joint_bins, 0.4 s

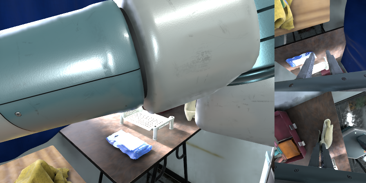R joints 65 118 -79 120 99 -69 135, 267 -629 210, 8 8 -99, -73 69 0, 7. L joints 70 42 -72 99 -84 65 -59, 633 91 204, 6 -61 -79, 93 -25 26, 39. Torso joints 746. Base. Camera 70 454 461, 47 -84 -27, -87 -49 1

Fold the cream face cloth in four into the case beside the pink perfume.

134 135 151 126 155 109 106 15 128 128 128 128 128 128 128 78 128 128 128 128
